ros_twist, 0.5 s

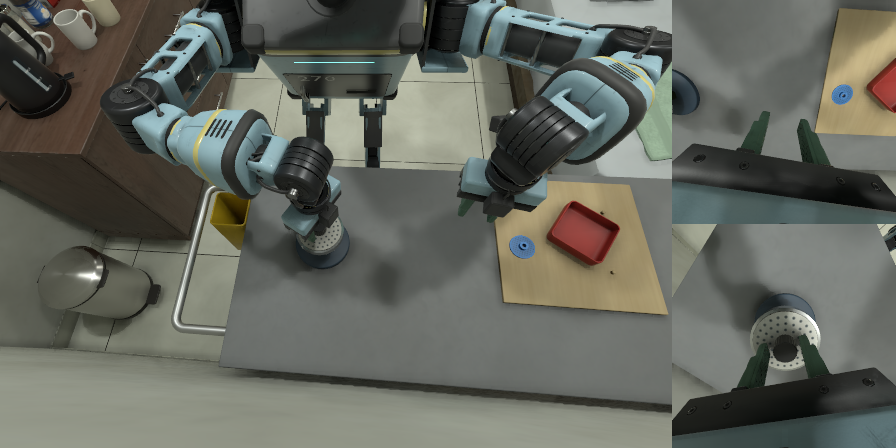R 515 -19 106, 1 0 -100, -85 52 -1, 42. L 506 273 176, 0 0 -100, 21 98 0, 40. Base. Camera 762 59 709, -39 -6 -92, -5 100 -5

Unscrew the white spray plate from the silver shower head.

right_twist: {linear: {x: 0.001, y: 0.001, z: 0.001}, angular: {x: 0.01, y: 0.00, z: -2.01}}
right_gripper: {position: 0.042}
left_twist: {linear: {x: 0.000, y: 0.000, z: 0.000}, angular: {x: 0.00, y: 0.00, z: 0.00}}
left_gripper: {position: 0.040}
cmd_vel: {linear: {x: 0.000, y: 0.000}, angular: {z: 0.000}}
